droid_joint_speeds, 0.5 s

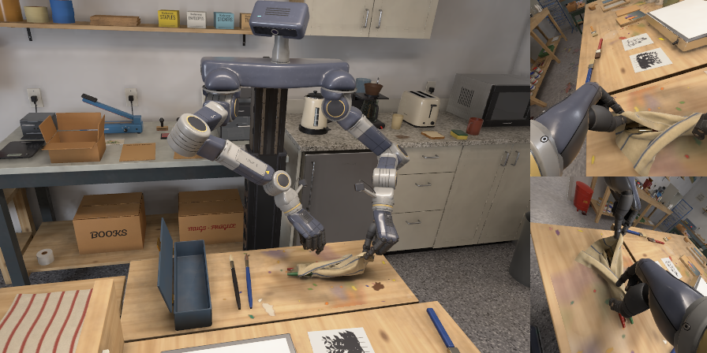R joints 20 87 -124 101 30 -33 83, 441 34 70, 0 11 -99, 77 64 7, 15, tips 14 26 124, 15 68 125, 7 44 74, -10 40 66, -21 39 60. L joints 64 52 -90 99 43 -57 49, 524 178 93, -1 -38 -93, -99 -11 5, 0, tips 15 -39 125, 18 -52 126, 6 -45 63, -10 -43 56, -22 -42 51. Torso joints 664. Base. Camera 1336 -342 777, -87 21 -44, 21 98 5

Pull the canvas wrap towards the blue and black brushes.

[-0.41, -0.23, 0.20, -0.30, -0.02, -0.20, 0.13, 0.78, 0.002, -0.004, 0.000, 0.001, 0.003, 0.000, 0.000, 0.000, 0.000, 0.000, 0.000, 0.000, 0.000, 0.000, 0.000, 0.00, -0.01, -0.01, 0.00, -0.01, 0.01, 0.00, 1.00, 0.000, 0.000, 0.000, 0.000, 0.000, 0.000, 0.000, 0.000, 0.000, 0.000, 0.000, 0.000, 0.000, 0.000, 0.000, 0.005, 0.000, 0.000, 0.000]
